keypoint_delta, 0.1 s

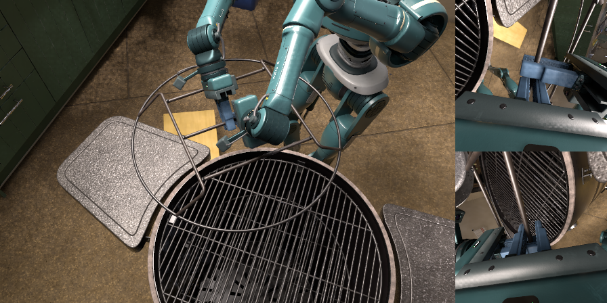R 6 728 538, 29 71 -65, -29 71 65, 17. L 25 727 558, -29 71 65, -29 -71 64, 8. Camera 1874, 0 85 53, 100 0 0

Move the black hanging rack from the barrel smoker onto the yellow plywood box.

R501500501494512511504488489 L501497500502506495497495505
